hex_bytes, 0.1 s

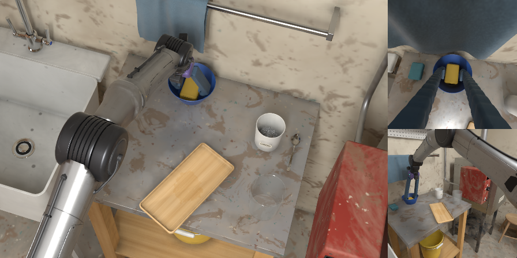R 13 1573 1079, 12 91 39, 95 0 -30, 62. Camera 1634, 1 87 50, 100 -1 0

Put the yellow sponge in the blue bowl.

7FE7FF796800800800AAF
